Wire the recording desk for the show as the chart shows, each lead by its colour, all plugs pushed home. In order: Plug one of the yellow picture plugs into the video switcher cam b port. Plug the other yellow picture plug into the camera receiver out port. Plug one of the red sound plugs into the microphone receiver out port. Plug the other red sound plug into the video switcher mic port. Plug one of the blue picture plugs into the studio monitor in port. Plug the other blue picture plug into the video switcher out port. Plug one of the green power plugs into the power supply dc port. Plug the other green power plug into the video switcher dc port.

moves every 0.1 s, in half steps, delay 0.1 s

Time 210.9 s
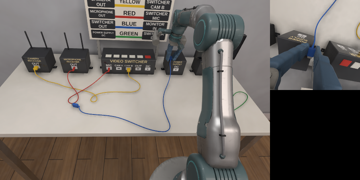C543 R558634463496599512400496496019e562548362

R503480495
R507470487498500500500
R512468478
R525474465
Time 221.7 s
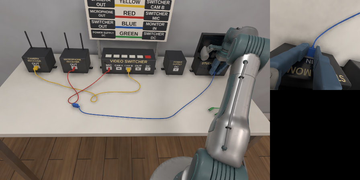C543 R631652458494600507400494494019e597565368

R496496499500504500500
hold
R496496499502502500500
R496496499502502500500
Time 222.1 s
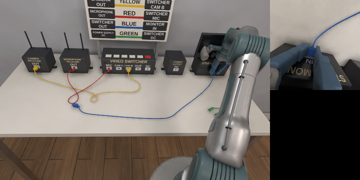C543 R631652458494600508400495495019e597564368

R498496501
hold
R497496503
hold
hold
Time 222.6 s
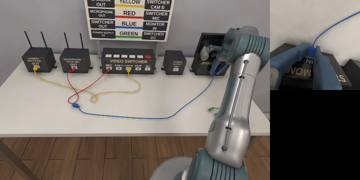C543 R631653458494599509400495496019e597564368

R497496505
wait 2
R497496503
R498496501
R498496500
R499496498
hold
R497496495
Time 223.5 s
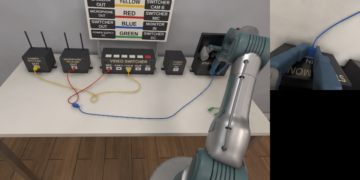C543 R631653458494599509400495496019e597564368

hold
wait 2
R499496498
R499496498502500500515
R499496498502500500510
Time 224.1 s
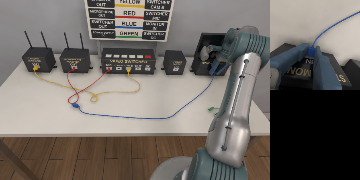C543 R631653458494599509400495496019e597563367

hold
hold
hold
hold
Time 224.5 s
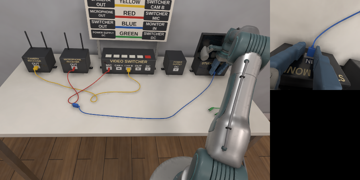C543 R630652457494599510400494496030e597563367

R497498497
R497496497
R495492497
R497486495
R498478491
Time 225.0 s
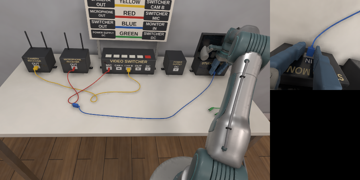C543 R630652457494599510400494496030e596562367

R499470487
R498466483
R499468477
R500472475
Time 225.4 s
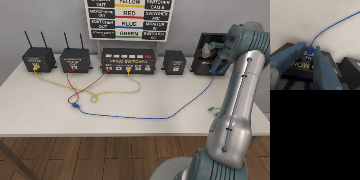C543 R630646455494599510400495496030e596559364

R500482484
R500492494
R499498498
hold
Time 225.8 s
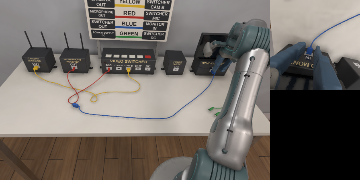C543 R630643452494599510400494496030e595556362

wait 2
R492492492
R482486483
R472478472
R463476466
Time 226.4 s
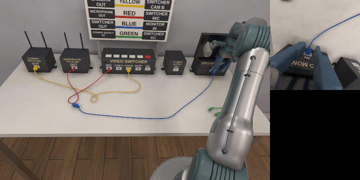C543 R628642451494599510400494496030e594553360

R450474461
R437472455
R422476456498494500500
R412482457498490500500
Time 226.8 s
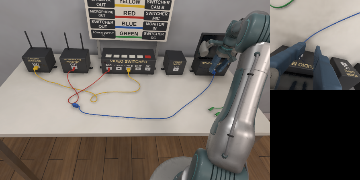C543 R618637443494599510400495496030e588544352

R402490463498486501500
R400492465498484501500
R399494469498484501500
R398494471498482501497
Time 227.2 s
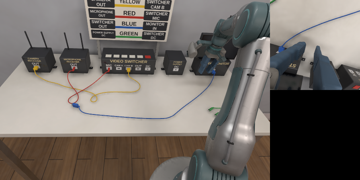C543 R599635435494599508401495487030e578536344

R400496471498482501497
R401498473498480501500
R401496473498478501500
R401496473498478501500
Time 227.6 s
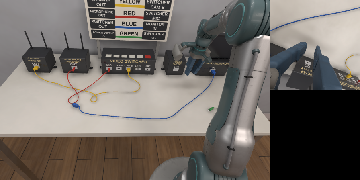C543 R580635430493600506403495476027e569532339

R402494470498478501500
R403494468498476501500
R405494468498476501500
R406496471498476501500
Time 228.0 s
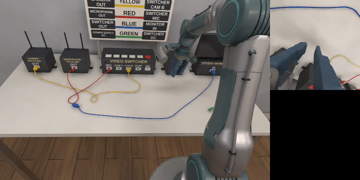C543 R556634424493600503409495458027e562529335

R408498473498476501500
R408496473498474501500
R406496471498474501500
R406496471498474501500
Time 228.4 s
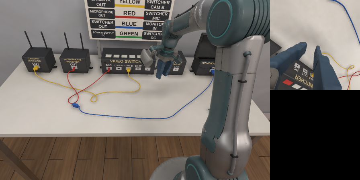C543 R536634418493600500419494442027e555528333

R404498472498476501500
R401498473498476501500
R402500471498476501500
R405500468498476501497
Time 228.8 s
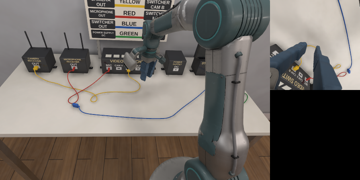C543 R516634412493600497431493428027e548529333

R407504467498476501497
R407506467498476500500
R405510466498478500500
R403510466498478501500
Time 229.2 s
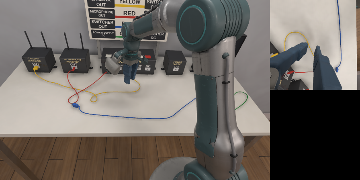C543 R495635406495600495444493417024e540531333

R406508464498478501500
R406506464500480502500
R406504464500482500500
R406504462500484500500
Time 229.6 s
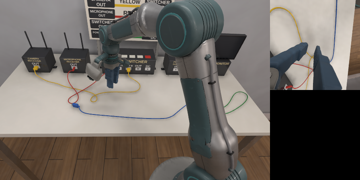C543 R475638399496600493458492410024e530535334

R406504462498484501500
R408504465498486501500
R409510467500488500500
R411514470500492500500
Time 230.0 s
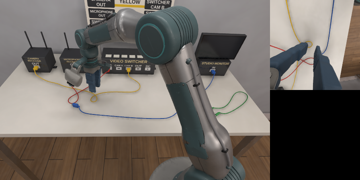C543 R455639392498600491469491405024e519540335

R417520469500496502500
R427526471
R451534482
R474542489
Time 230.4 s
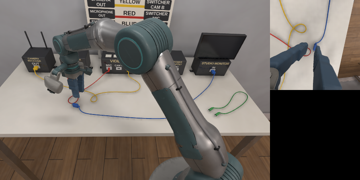C543 R437644386499600491472491404024e507547335

R491540496
R497530497
hold
R502500499
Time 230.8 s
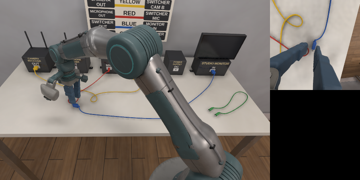C543 R433652385498600491472491404024e503551336

R502496499
hold
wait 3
R503498497
hold
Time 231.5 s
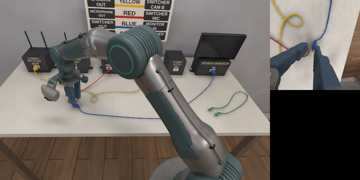C543 R433653385498600491472491404024e504551336

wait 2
R503496495
R504498491500498500500
R505500489500496500500
R504502491500496500500
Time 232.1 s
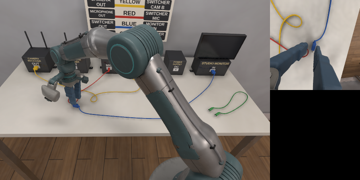C543 R433653385498600491473491404024e504551336

R504504493
R501508496
R500510498
R500510498
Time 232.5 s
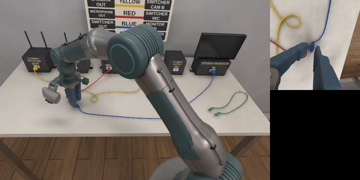C543 R434654383498600491475491404024e504551336

R502508499
R500510498
R500510498
R500508498
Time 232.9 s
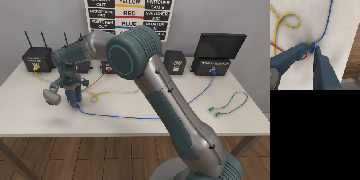C543 R434657383498600491475491404024e503552336

R502506499
R502506499
R502504499
R500502498
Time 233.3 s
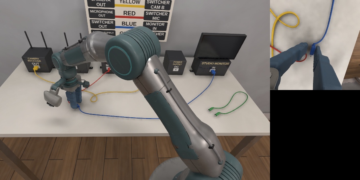C543 R434659383498600491475491404024e503552337

R500502498
hold
R502500499
hold
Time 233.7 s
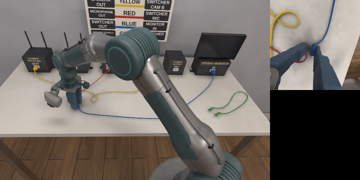C543 R434660383498600491475491404024e502553337

hold
R500498498
R500500498
hold
R500500498
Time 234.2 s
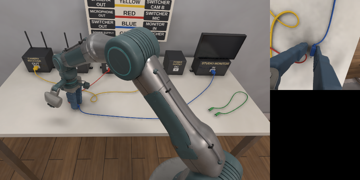C543 R434661384498600491475491404024e502553337

hold
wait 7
R500496498502500500493
R500494498502500500489
hold
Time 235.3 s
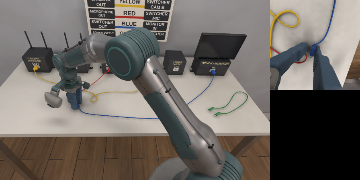C543 R434661384498600491475491404024e502553337

R502496499
hold
R502498499500500500487
hold
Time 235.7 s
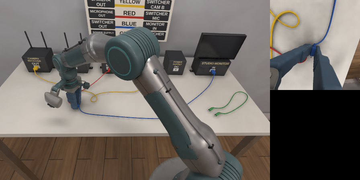C543 R434661384498600492475491404012e502553337

hold
hold
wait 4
R501486496
R503474497
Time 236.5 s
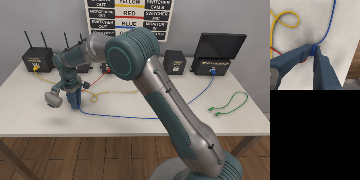C543 R434661384498600492475491404011e502553337

R503460497
R504452499
R511442505
R522436512500502500500
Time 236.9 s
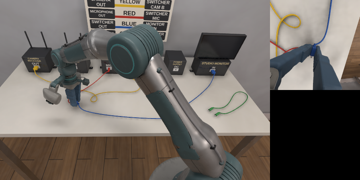C543 R434654384498600492475491404011e504550335

R538436522500508500500
R551438533500514498500
R560446540500518498500
R564452541500518498500
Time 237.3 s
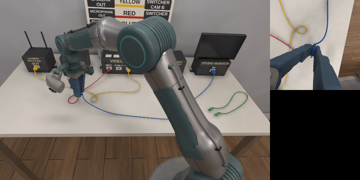C543 R440642387497600492471492405011e511545335

R567456539500520500500
R567456539500522498500
R564456541502524499500
R562456542502526499500
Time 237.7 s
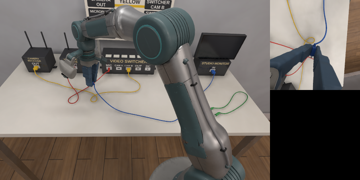C543 R455632397496600492455491411011e520540336

R564458543502528499500
R565460545502528499500
R569468544500528498500
R572476543500530498500
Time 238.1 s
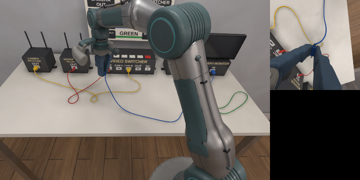C543 R468623407495600495438493422011e527537337

R574484543502530499500
R576490542502530499500
R576494542502530499500
R576494544500530498500
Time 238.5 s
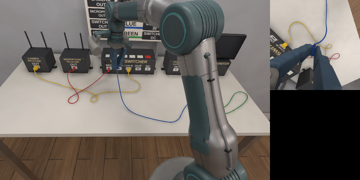C543 R484620417495600496423493437011e534536339

R578494544500530498500
R580494545500530498500
R578494544502530499500
R575496546503528497500
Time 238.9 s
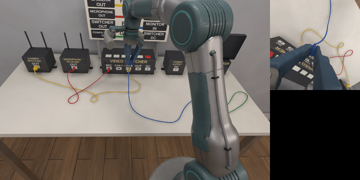C543 R500619426495600497410494456011e540536342

R573498545503526497500
R571498545500526498500
R576496542500524498500
R580494543500522498500
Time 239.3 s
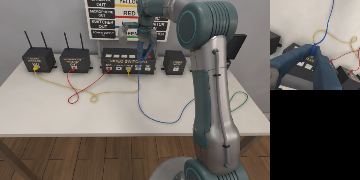C543 R514619435496600499404495472011e545538347

R580492543502520499500
R578494542502520499500
R576496542500516498500
R574496543500512498500
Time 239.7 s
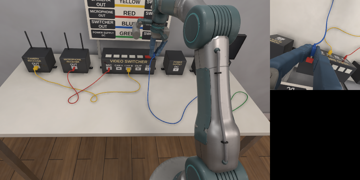C543 R532619446496600500401496490011e551541353

R574496543
R576496544
R576498544
R572504541
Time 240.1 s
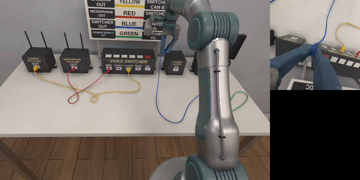C543 R548618456497600500400497496011e557547361

R564518534
R553534526
R534544513
R516544502
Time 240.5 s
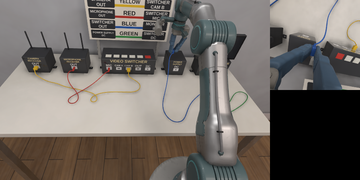C543 R562622464497600499400497496011e563555369

R507534498
R505524497
R502512499
hold
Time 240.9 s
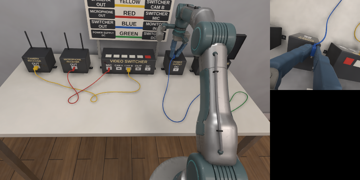C543 R564631464497600500400497495011e564556369

hold
hold
R503498497
R503500497
R503500495
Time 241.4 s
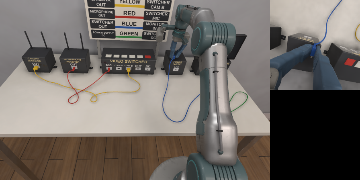C543 R564631464497600500400497496011e564556370

hold
R503498497
hold
R503500497
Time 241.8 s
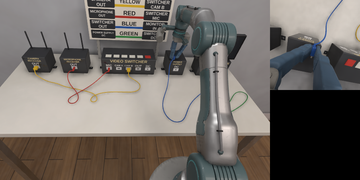C543 R564632464497600500400497496011e564556369

R503500497
R503498497
R503498497
R503498497
R503498497
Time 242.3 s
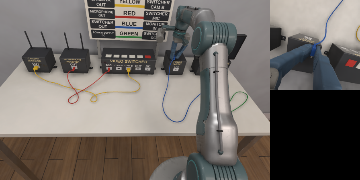C543 R565632464497600500400497496011e564556369

R503498497
R503500497
hold
hold
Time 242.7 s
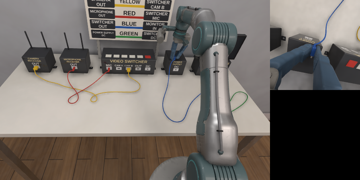C543 R565633464497600500400497496011e564556369

hold
R500498498
hold
R500500498
hold
R501496496
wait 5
R500496498
R498496500
hold
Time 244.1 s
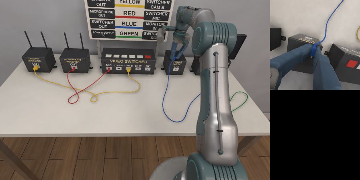C543 R565633464497600500400497496011e564556369

R498498501500502500515
R500498500500502500504
hold
hold
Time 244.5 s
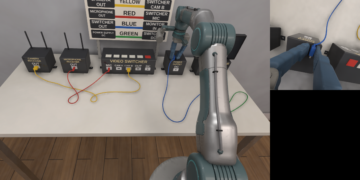C543 R564633465497600500400497496019e564557370

hold
hold
hold
R499496498
R499496498500500500505
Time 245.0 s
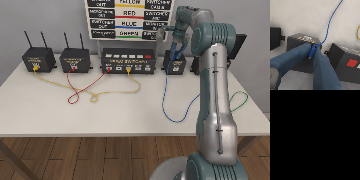C543 R564633465497600500400497496015e564557370

R497496497
R495496497502500500509
R493496496
R493496496500500502504
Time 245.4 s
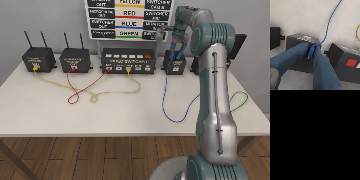C543 R563633465497600500400497496024e564557370

R492496498
R492498498500500500504
R490498498
R490496498
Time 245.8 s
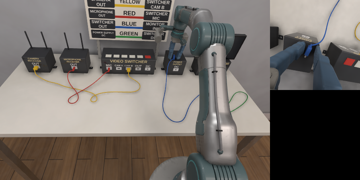C543 R562633465496600500400496496031e563557370

R492496498
R493498496
R493498496
R494498499
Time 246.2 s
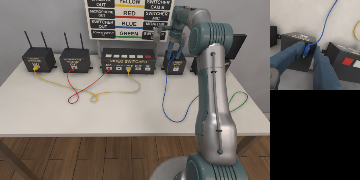C543 R560633465497600500400497496032e562557370

R497498497
R499500498
R499500496
R501502496
